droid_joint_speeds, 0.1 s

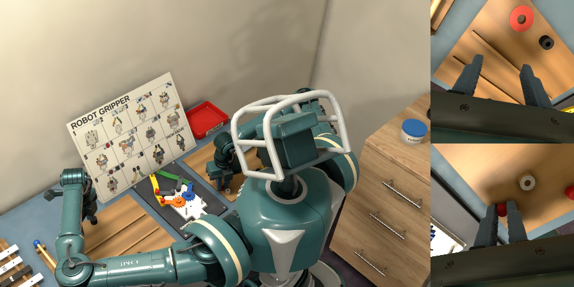R joints 82 40 -101 117 -103 78 -80, 373 -130 23, 0 0 -100, -37 -93 0, 14. L joints 84 60 -85 94 -93 90 -115, 479 337 108, 0 0 -100, 51 -86 0, 52. Torso joints 378. Base. Camera -429 694 1386, 51 -49 -71, -67 -74 3

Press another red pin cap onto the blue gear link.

[0.17, -0.12, 0.17, -0.09, 0.27, 0.18, -0.03, 0.94, 0.00, -0.01, 0.00, -0.01, 0.00, 0.00, -0.01, 0.52, 0.000, 0.000, 0.000, 0.00]
